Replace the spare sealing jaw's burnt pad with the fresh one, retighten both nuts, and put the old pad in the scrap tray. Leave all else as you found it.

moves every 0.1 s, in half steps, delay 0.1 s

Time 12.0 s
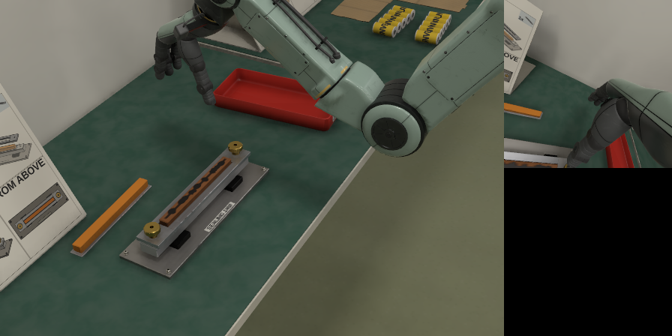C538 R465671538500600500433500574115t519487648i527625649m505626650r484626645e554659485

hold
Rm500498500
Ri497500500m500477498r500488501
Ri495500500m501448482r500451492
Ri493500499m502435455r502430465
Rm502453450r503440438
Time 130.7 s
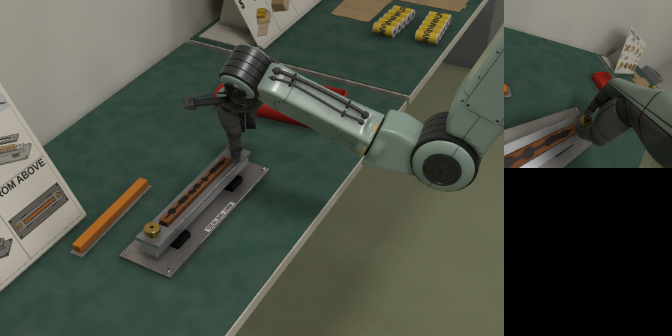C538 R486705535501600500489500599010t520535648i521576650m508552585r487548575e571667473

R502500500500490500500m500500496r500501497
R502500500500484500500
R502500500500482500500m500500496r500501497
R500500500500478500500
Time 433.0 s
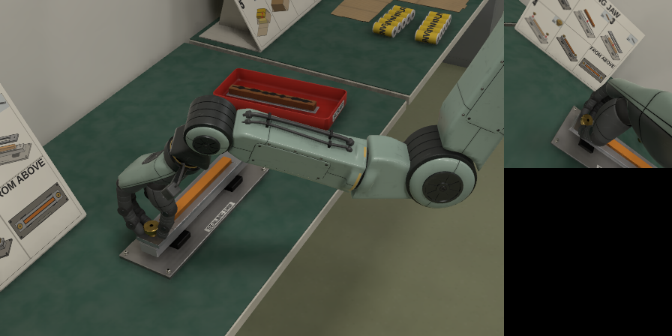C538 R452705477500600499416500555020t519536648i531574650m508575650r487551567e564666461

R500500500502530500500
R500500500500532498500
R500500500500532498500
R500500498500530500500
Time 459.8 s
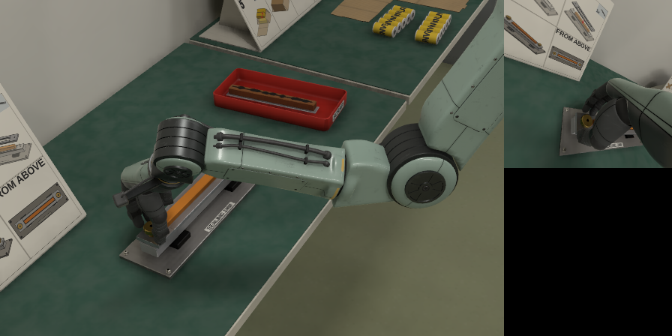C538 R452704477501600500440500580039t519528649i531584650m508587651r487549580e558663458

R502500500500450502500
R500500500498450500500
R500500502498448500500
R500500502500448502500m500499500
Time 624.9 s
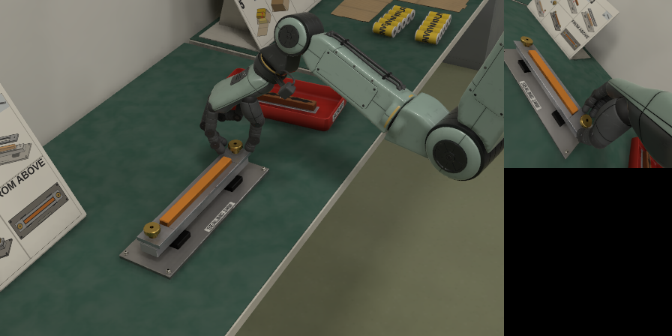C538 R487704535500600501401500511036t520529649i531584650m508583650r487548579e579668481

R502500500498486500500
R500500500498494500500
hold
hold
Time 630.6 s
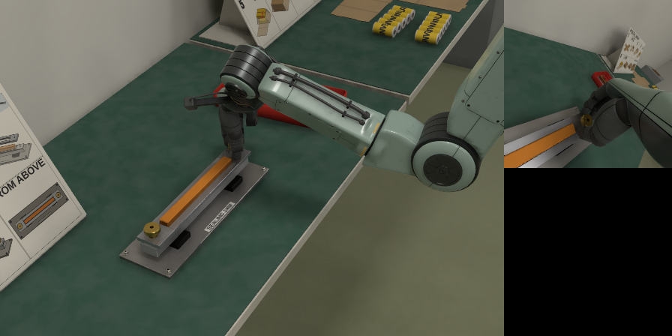C538 R487705535500600500490500599025t519534649i531577650m508578650r487552567e572667473

Rt500496500i500505500r500499506
Ri500502500r500499506
R500500500500496500500r500499506
R500500500500488500500r500498505
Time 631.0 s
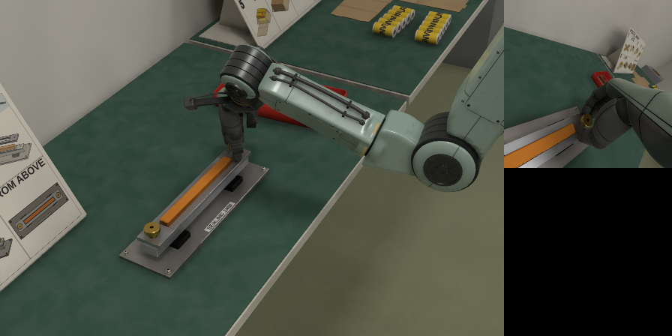C538 R487705535500600500489500599035t519529649i531583650m508583650r487551574e572668473

R500500500500480500500m500501500r500498505
R502500500500472500500
R502500500500462500500t500499500i500501500
R500498500500454502500
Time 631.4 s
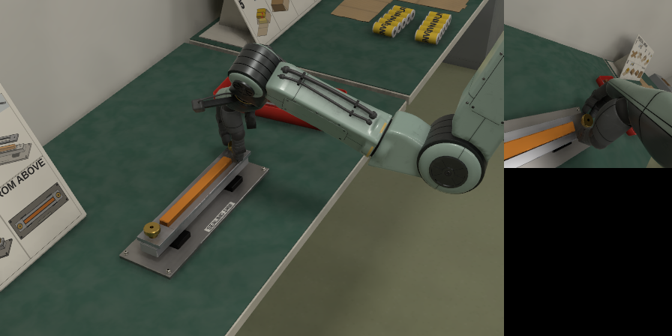C538 R487705535501600500472500596036t519529649i531583650m508584650r487548580e576669472

R500498500500448502500m500501500
R500498502500448500500
R502500500500448500500
R500500500500448502500
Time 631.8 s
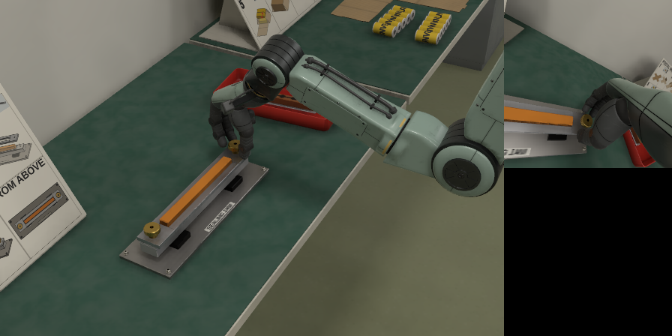C538 R487704535501600500437500578037t519528649i531584650m508585650r487548580e581670473

R500500500498448502500
R500500500498446500500
R500500502500446500500m500499500
R500500502500448502500
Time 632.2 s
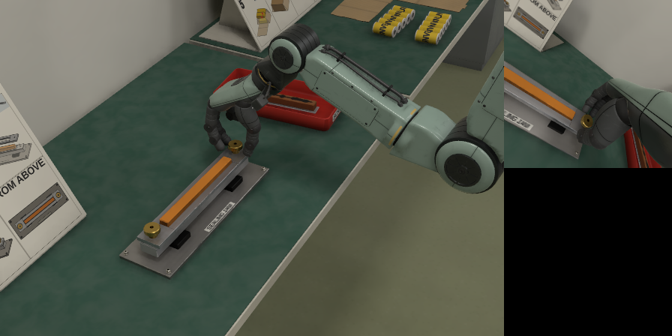C538 R487705535501600501411500546038t519528649i531584650m508585650r487548580e582670476

R502500500498452500500t500501500i500499500
R502500500498458500500
R500500502500468500500
R500500500500478500500
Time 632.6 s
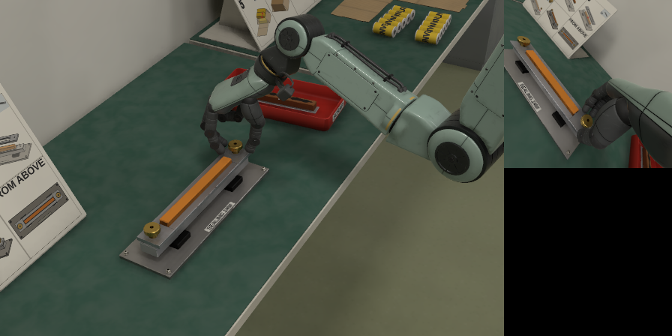C538 R487705535500600501401500513036t519529648i531583650m508584650r487548580e580668481

R502500500498486500500
hold
hold
R498500500500500500500
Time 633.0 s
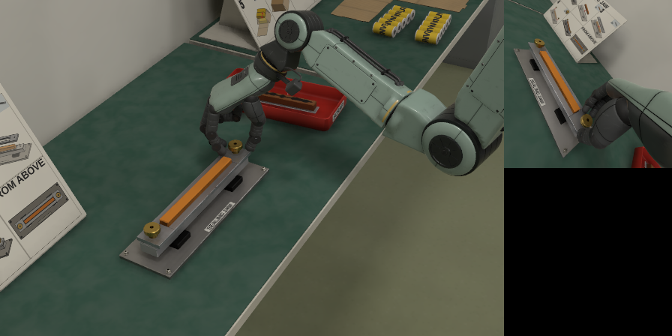C538 R487705535500600500400500504036t519529648i531583650m508584650r487548580e579668483

hold
R500500500t500501500i500499500m500499500
Rt501505499i500497499m500497499r500500499
Rt500502500i500496500m500497500r499500500
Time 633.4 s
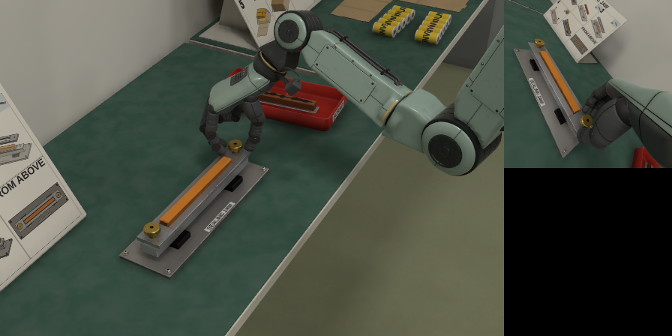C538 R487705535500600500400500504033t519530648i531582650m508583650r487548580e579668483

Rt500505500i500494500m500494500r500500501
Rt500507500i500492500m500492500r500500501
Rt500509500i500495500m500495500
Rt500498500i500495500m500495500
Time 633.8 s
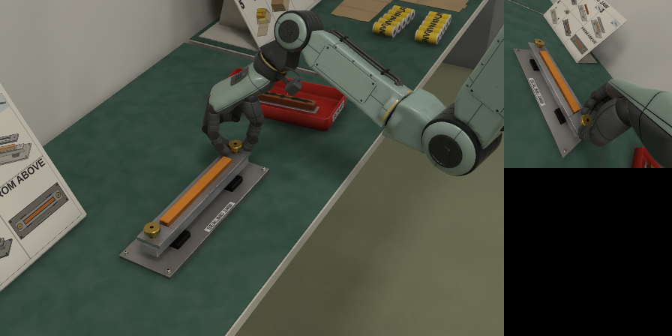C538 R487705535500600500400500504021t519535649i531575650m508576650r486548580e579668483

Rt500501500i499499500m501500500r500500499
Rt501505498i499496498m500498498r500500497
Rt501511497i499495498m500496498r500500496
R500500500500502500500t501512497
R500500500500506500500i499495499r500500496
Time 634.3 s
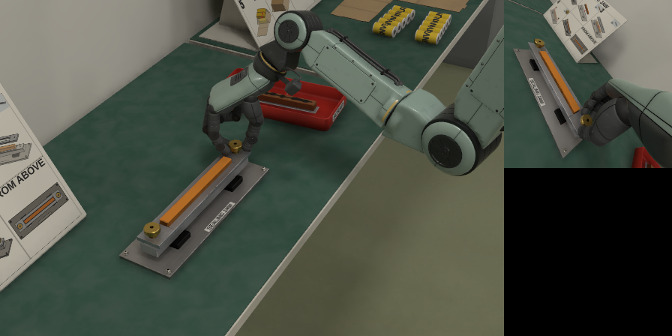C538 R487705535500600500400500504020t520536648i531575650m508575649r486548577e579668483

R500500500500510500500i499494499m500496499
R500500500500514500500r500500497
R500500500500518500500r500501497
R500500500500522500500
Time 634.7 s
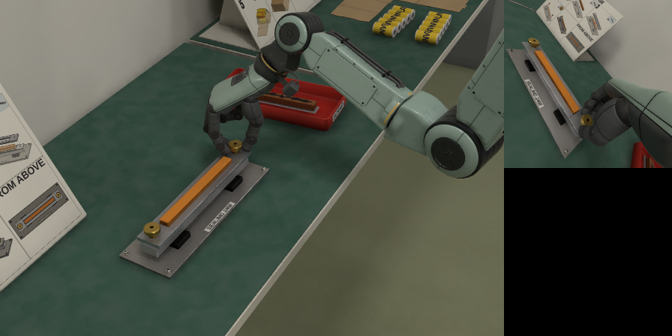C538 R487705535500600500401500513020t519536648i531574650m508575650r486548573e580669481

R500500500502526500500m500495498r500501497
R500500500502528500500
R500500500500530500500t503510498i499495498r500501497
R500500500500530500500
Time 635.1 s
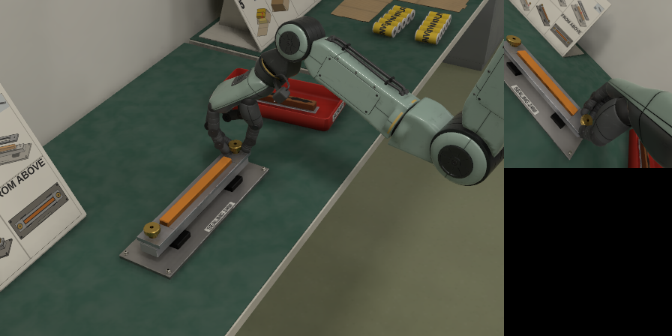C538 R487705535500600500406500533020t518536648i531574650m508575650r486550570e582670477

R500500500500528500500
R500500500500528500500r500501499
R500500500500530500500
R500500500502530498500
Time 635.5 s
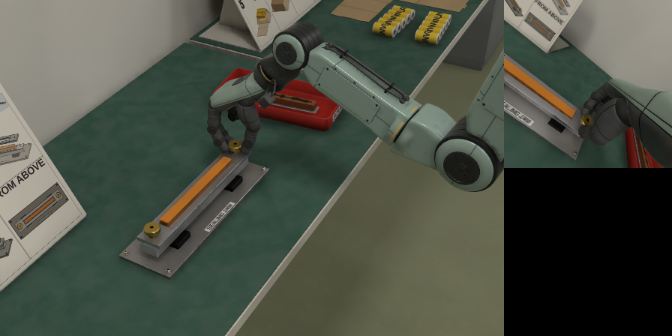C538 R487705535500600500415500553020t519536648i531574650m508575649r486551568e583670475

R500500500502530498500
R500500500500530500500
R500500500500530500500
R500500500500530500500
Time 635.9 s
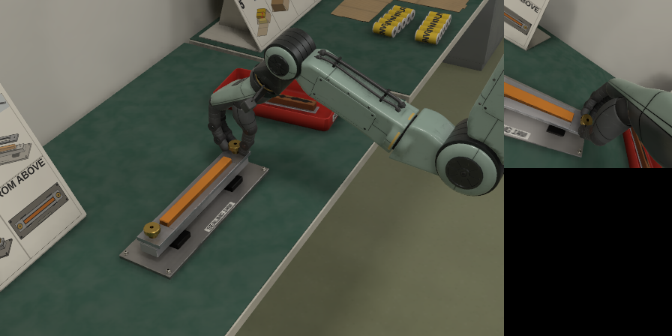C538 R487705535500600500430500571020t519536648i531574650m508575649r486551568e582670473

R500500500500528500500
R500500500500528500500
R498502500500530500500
R498500500500530498500
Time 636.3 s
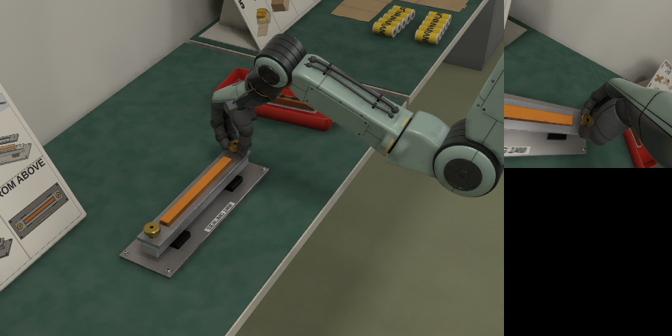C538 R487705535500600500448500585020t519536648i531574650m508575649r486551568e580670472

R498500500500530498500
R498502500500530500500
R500500500500528500500t503510498i499496499m499496499
R500500500500526500500t503511497i499495499
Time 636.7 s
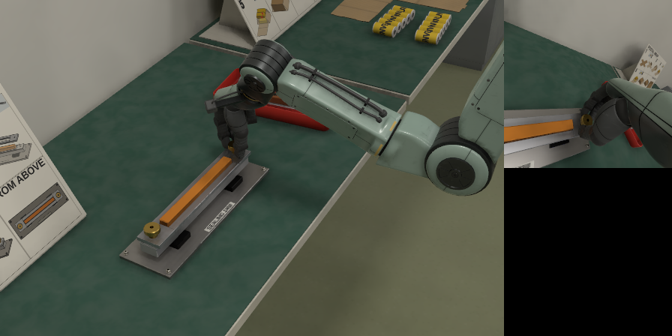C538 R487705535500600500469500595020t519536648i531574650m508574649r486551568e576669472

R498502498500522498500t503509498i499496499m500497499
R498502498500520498500
R498502500500516500500t502510497i499494498m500496498
R498502500500510500500
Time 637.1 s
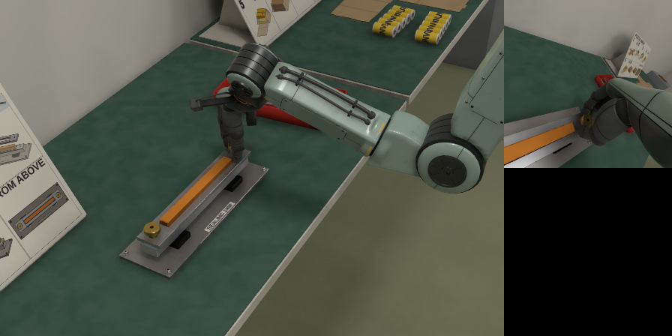C538 R487705535500600500486500599020t520536648i531575650m508575650r486551568e572668473

R500502500500506500500
Ri499495499
hold
hold
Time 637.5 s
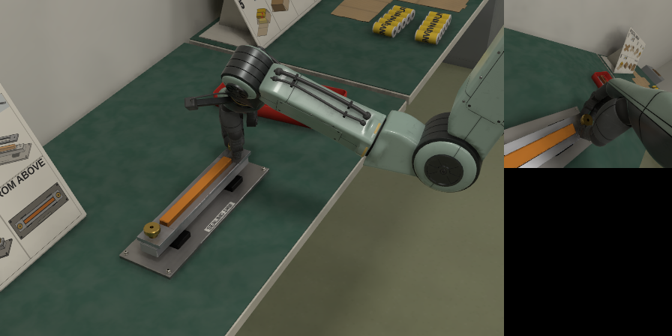C538 R487705535500600500490500599019t519536648i531574650m508574649r486551568e572668473

Rt501505499i500497499m500498499
Rt500499500i500500499m500499500
Rm500501500
Rt500499500i500501500
Ri500501500m500501500
Rt500499500i500502500m500502500
Rt500495500i500506500m500506500r500500501
Rt501494500i500507500m500507500r500498505
Rt501496500r500499506
